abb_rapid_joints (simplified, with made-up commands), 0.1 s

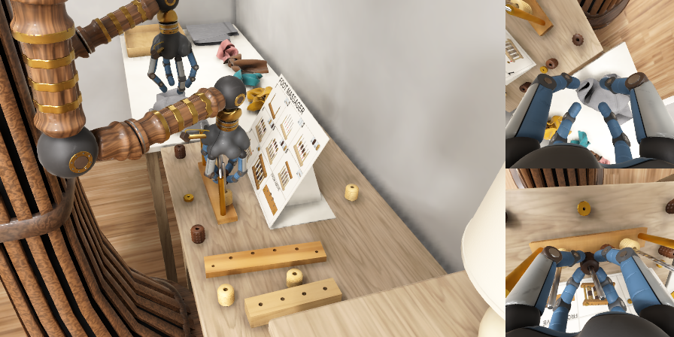R joints 5 -11 -34 102 6 -91 -12, 378 41 85, -7 20 -98, 77 64 8, 31, tips 0 -26 178, 25 0 179, 0 25 179, -26 0 179. L joints -10 -27 32 131 15 -108 -3, 307 407 214, 0 0 -100, -98 -21 0, 59, tips 0 39 179, 39 0 179, 0 -39 179, -39 0 179. Torso joints 626. Base. Camera 176 -1028 836, 22 80 -56, 96 -27 -2
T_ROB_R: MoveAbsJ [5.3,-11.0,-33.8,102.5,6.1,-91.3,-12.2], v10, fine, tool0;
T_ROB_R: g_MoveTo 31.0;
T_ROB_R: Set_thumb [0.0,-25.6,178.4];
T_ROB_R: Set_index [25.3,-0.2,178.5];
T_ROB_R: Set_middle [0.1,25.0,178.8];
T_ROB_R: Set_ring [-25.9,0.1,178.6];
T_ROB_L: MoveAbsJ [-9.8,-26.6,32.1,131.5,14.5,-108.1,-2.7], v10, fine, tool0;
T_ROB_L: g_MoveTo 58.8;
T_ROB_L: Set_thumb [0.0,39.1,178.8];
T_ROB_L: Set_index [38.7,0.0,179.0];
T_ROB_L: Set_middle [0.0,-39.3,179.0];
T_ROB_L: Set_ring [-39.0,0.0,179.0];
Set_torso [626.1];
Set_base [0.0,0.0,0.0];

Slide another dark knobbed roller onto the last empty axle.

T_ROB_R: MoveAbsJ [5.2,-11.0,-33.3,98.8,6.1,-87.2,-13.0], v200, fine, tool0;
T_ROB_R: g_MoveTo 16.4;
T_ROB_R: Set_thumb [0.0,-13.4,172.4];
T_ROB_R: Set_index [8.9,1.0,170.1];
T_ROB_R: Set_middle [0.9,6.7,169.0];
T_ROB_R: Set_ring [-8.0,-1.6,169.0];
T_ROB_L: g_MoveTo 58.9;
T_ROB_L: Set_thumb [0.0,39.0,179.5];
T_ROB_L: Set_index [38.8,0.0,179.3];
T_ROB_L: Set_middle [0.0,-38.9,178.3];
T_ROB_L: Set_ring [-38.7,0.0,178.3];
Set_base [-0.1,0.0,0.0];
